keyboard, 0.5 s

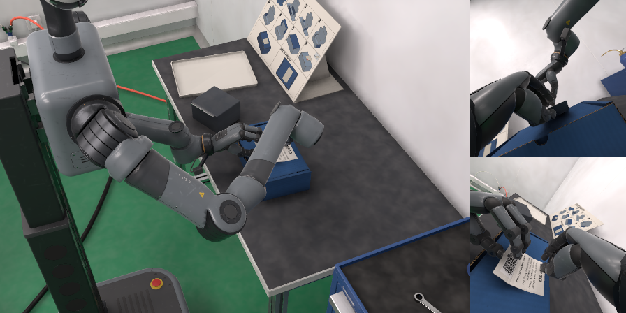R 124 1148 1229, -6 97 23, -9 -23 97, 5, tips 17 36 123, 24 58 125, 6 57 125, -14 58 121. L 51 1158 1202, 88 48 -2, -47 87 -16, 16, tips 17 -31 123, 25 -63 125, 6 -63 125, -13 -41 67. Base. Camera 1271, -1 70 71, 100 2 0

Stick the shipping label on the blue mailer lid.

R> a27 f25 s3 i2 q3 j6 x1 L> a1
